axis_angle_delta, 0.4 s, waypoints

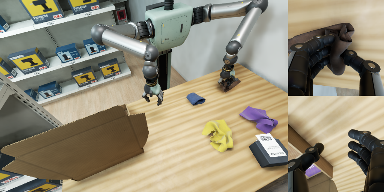R 502 -331 185, 0 0 -100, 50 87 0, 45, tips 0 -32 145, 23 31 147, 0 31 147, -23 30 147. L 493 260 57, 5 19 -98, -19 -96 -19, 10, tips 0 13 143, 23 -11 145, 0 -15 146, -23 -12 146. Base. Camera 983 -494 805, -65 15 -74, 35 93 -12

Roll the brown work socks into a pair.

right position: 0.0 0.0 0.0; rotation: -0.97 -0.25 0.05 0.1; gripper: 4.5; thumb: 0.0 0.1 0.0; index: 0.0 -0.1 0.0; middle: 0.0 0.0 0.0; ring: 0.0 -0.1 0.0
left position: 0.1 0.3 1.0; rotation: -0.88 0.13 0.45 15.8; gripper: 0.0; thumb: 0.0 -0.6 -0.2; index: 0.0 0.2 -0.1; middle: 0.0 0.5 -0.2; ring: 0.0 0.3 -0.1
base: 0.0 0.0 0.0
